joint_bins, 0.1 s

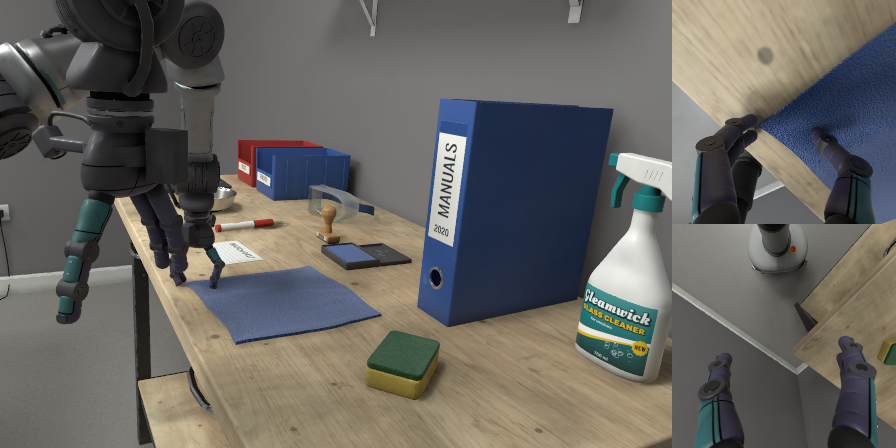R joints 139 -6 47 83 -28 -65 -37, 325 20 202, 0 0 -100, 0 100 0, 83, tips 0 -50 96, 8 49 97, -8 49 97. L joints 136 44 -57 112 60 -21 61, 107 456 12, 0 0 -100, 100 9 0, 43, tips 0 28 96, 8 -27 97, -8 -27 97. Torso joints 399. Camera 550 -258 337, -28 92 -26, 95 31 6

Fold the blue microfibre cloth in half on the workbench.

128 128 128 128 128 128 128 255 128 128 128 128 128 128 128 128 128 127 128 129 127 128 128 129 129 128 128 128 128 128 128 128 128 128 128
